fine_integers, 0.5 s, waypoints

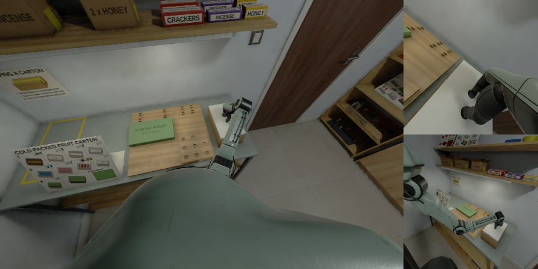R 664 -307 131, -2 -1 -100, 100 3 -2, 10, tips 20 35 148, 21 77 150, 9 53 76, -13 51 68. Base. Head -12 57. Camera 98 -14 869, 53 -11 -84, -20 -98 0
66381,-30735,13068,-21869,-22433,363,1044,1969,3538,14847,2058,7656,15023,853,5330,7587,-1343,5086,6767,0,0,0,-2027,9995

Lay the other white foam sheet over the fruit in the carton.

66381,-30735,12668,-21959,-22528,218,0,2096,5010,14418,2294,6187,14592,851,5332,7579,-1340,5071,6792,-66,-1,5,-2047,9992
